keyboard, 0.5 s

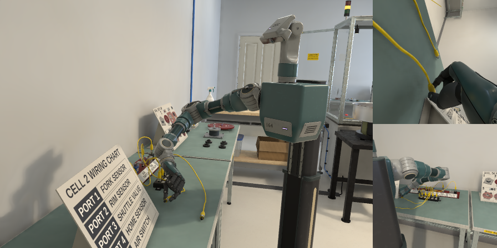R -55 492 1082, -33 71 -63, 88 0 -47, 1, tips 15 36 124, 16 59 125, 6 45 63, -11 42 56, -22 41 51. Base. Camera 535, 1 18 98, 100 -3 0

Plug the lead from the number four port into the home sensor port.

> a4 r70 w27 i9 e21 l7 x1
